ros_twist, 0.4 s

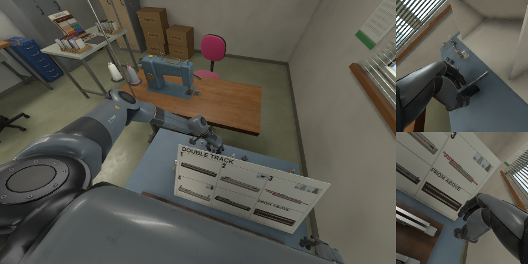R 155 -355 129, 0 0 -100, 100 -9 0, 29, tips 17 24 123, 26 69 125, 6 70 124, -13 40 66. L 500 37 38, 0 0 -100, 2 100 0, 29, tips 17 -24 123, 26 -69 125, 6 -69 124, -13 -40 66. Base. Camera 120 21 738, 56 17 -81, 29 -96 0

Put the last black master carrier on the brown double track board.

right_twist: {linear: {x: 0.000, y: 0.000, z: 0.000}, angular: {x: 0.00, y: 0.00, z: 0.00}}
right_gripper: {position: 0.030}
right_thumb: {thumb_x: 0.000, thumb_y: 0.000, thumb_z: 0.000}
right_index: {index_x: 0.000, index_y: 0.000, index_z: 0.000}
right_middle: {middle_x: 0.000, middle_y: 0.000, middle_z: 0.000}
right_ring: {ring_x: 0.000, ring_y: 0.000, ring_z: 0.000}
left_twist: {linear: {x: -0.002, y: -0.001, z: -0.016}, angular: {x: 0.00, y: 0.00, z: 0.00}}
left_gripper: {position: 0.027}
left_thumb: {thumb_x: 0.000, thumb_y: -0.007, thumb_z: 0.000}
left_index: {index_x: 0.000, index_y: 0.007, index_z: 0.001}
left_middle: {middle_x: 0.000, middle_y: 0.005, middle_z: -0.002}
left_ring: {ring_x: 0.000, ring_y: 0.000, ring_z: 0.000}
cmd_vel: {linear: {x: 0.000, y: 0.000}, angular: {z: 0.000}}
